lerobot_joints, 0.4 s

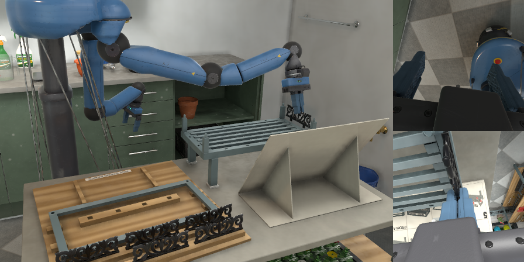R joints 15 67 45 -22 -106 -112, 714 -466 1044, 0 -37 -93, 100 -1 0, 6. L joints 35 -11 115 -14 -108 -18, 268 408 731, -21 15 -97, 34 -92 -21, 94. Torso joints 608. Base. Camera -180 -1564 1492, 37 85 -37, 92 -39 2
{"right_j1.pos": 14.8, "right_j2.pos": 67.2, "right_j3.pos": 45.2, "right_j4.pos": -22.0, "right_j5.pos": -105.6, "right_j6.pos": -111.7, "right_grip.pos": 6, "left_j1.pos": 34.5, "left_j2.pos": -11.2, "left_j3.pos": 114.9, "left_j4.pos": -14.4, "left_j5.pos": -108.2, "left_j6.pos": -17.5, "left_grip.pos": 100, "t1.pos": 607.6, "forward.pos": 0.0, "left.pos": 0.0, "turn_left.pos": 0.0}

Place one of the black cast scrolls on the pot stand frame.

{"right_j1.pos": 14.9, "right_j2.pos": 65.4, "right_j3.pos": 48.2, "right_j4.pos": -22.2, "right_j5.pos": -106.8, "right_j6.pos": -112.3, "right_grip.pos": 0, "left_j1.pos": 34.6, "left_j2.pos": -11.2, "left_j3.pos": 114.9, "left_j4.pos": -14.4, "left_j5.pos": -108.2, "left_j6.pos": -17.6, "left_grip.pos": 100, "t1.pos": 607.6, "forward.pos": -0.1, "left.pos": -0.1, "turn_left.pos": 0.0}
